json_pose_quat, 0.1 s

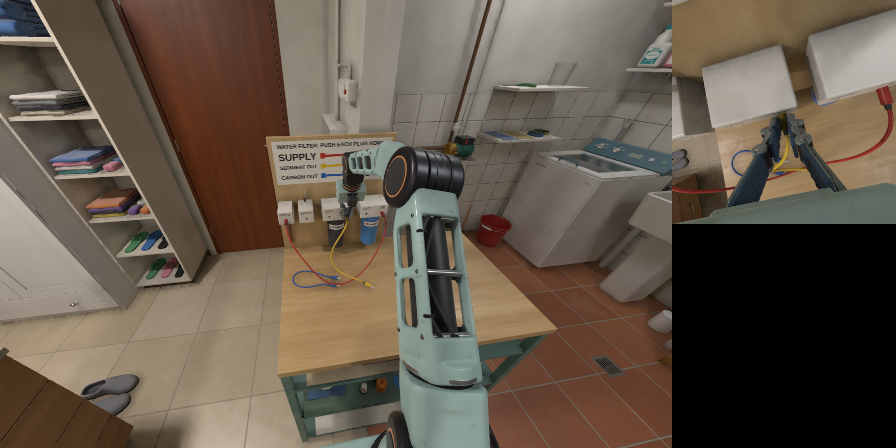R 750 -34 248, 40 -1 -92, -1 -100 1, 14. Base. Head -9 35. Camera 5 122 743, 81 -12 -58, -15 -99 0
{"arm": {"position": [0.750, -0.034, 0.248], "rotation": [0.003, 0.979, -0.003, 0.202], "gripper": 0.014}, "base": [0.000, 0.000, 0.000], "head": [-0.151, 0.620]}

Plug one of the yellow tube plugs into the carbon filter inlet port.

{"arm": {"position": [0.751, -0.034, 0.248], "rotation": [0.003, 0.978, -0.003, 0.209], "gripper": 0.000}, "head": [-0.151, 0.618]}
